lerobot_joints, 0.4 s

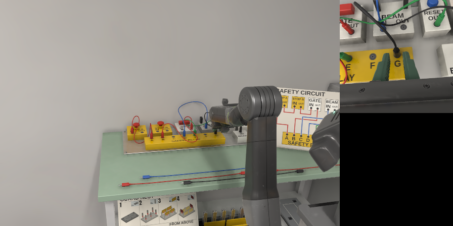R joints 0 28 83 0 24 1, 694 -66 921, 70 0 -71, -1 -100 0, 23. Torso joints 275. Base. Camera -498 411 1575, 89 -17 -41, -18 -98 2
{"j1.pos": 0.0, "j2.pos": 28.2, "j3.pos": 83.1, "j4.pos": -0.4, "j5.pos": 24.2, "j6.pos": 0.8, "grip.pos": 21, "t1.pos": 274.8, "forward.pos": 0.0, "left.pos": 0.0, "turn_left.pos": 0.0}

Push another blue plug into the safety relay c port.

{"j1.pos": -0.1, "j2.pos": 18.2, "j3.pos": 85.2, "j4.pos": -0.1, "j5.pos": 32.1, "j6.pos": 11.9, "grip.pos": 21, "t1.pos": 274.7, "forward.pos": 0.0, "left.pos": 0.0, "turn_left.pos": 0.0}
